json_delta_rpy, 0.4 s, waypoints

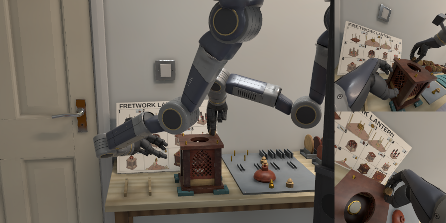R 486 -45 186, 1 0 -100, 79 -61 0, 18, tips 14 29 124, 25 61 126, 7 62 125, -10 42 56, -22 42 51. L 501 165 144, -35 -80 -49, -84 51 -22, 51, tips 15 -14 125, 24 -80 126, 6 -80 126, -10 -40 66, -21 -39 59. Base. Camera -662 887 581, 82 -53 -21, -54 -84 -3

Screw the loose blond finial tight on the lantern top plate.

{"right": {"position": {"x": 0.1, "y": 1.0, "z": 0.4}, "rotation": {"roll": -0.3, "pitch": 0.1, "yaw": -26.4}, "grip": 0.03, "thumb": {"thumb_x": 5.4, "thumb_y": 22.7, "thumb_z": -7.6}, "index": {"index_x": -3.4, "index_y": -12.8, "index_z": -4.4}, "middle": {"middle_x": -0.9, "middle_y": -8.9, "middle_z": -3.5}, "ring": {"ring_x": -1.0, "ring_y": 1.0, "ring_z": -1.0}, "little": {"little_x": 0.3, "little_y": 0.0, "little_z": -0.1}}, "left": {"position": {"x": 0.1, "y": 0.5, "z": -0.1}, "grip": 0.54, "thumb": {"thumb_x": -0.1, "thumb_y": -0.2, "thumb_z": 0.0}, "index": {"index_x": 0.0, "index_y": -0.2, "index_z": 0.0}, "middle": {"middle_x": 0.0, "middle_y": 0.1, "middle_z": 0.0}, "ring": {"ring_x": 0.0, "ring_y": -0.1, "ring_z": 0.0}, "little": {"little_x": 0.2, "little_y": 0.1, "little_z": 0.0}}, "base": {"forward": 0.0, "left": 0.1, "turn_left": 0.0}}
